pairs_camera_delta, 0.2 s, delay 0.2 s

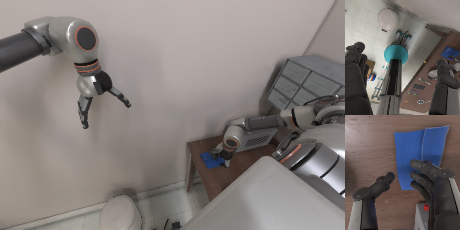R 269 257 827, -2 68 73, -28 -71 65, 27, tips 0 -23 145, 23 22 147, 0 21 147, -23 22 147. L -225 -12 500, 0 73 68, 83 -38 41, 126, tips 0 76 145, 23 -74 147, 0 -74 147, -23 -74 147. Base. Head -34 43. Camera 1067, 0 -73 -68

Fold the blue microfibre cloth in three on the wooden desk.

R: position x=+2 y=+18 z=+17 rotation rx=+1.7 ry=-0.1 rz=+0.2 grip=+1 thumb thumb_x=+0 thumb_y=+0 thumb_z=+0 index index_x=+0 index_y=-1 index_z=-1 middle middle_x=+0 middle_y=+0 middle_z=-1 ring ring_x=+0 ring_y=+0 ring_z=+0 | L: position x=+0 y=+0 z=+0
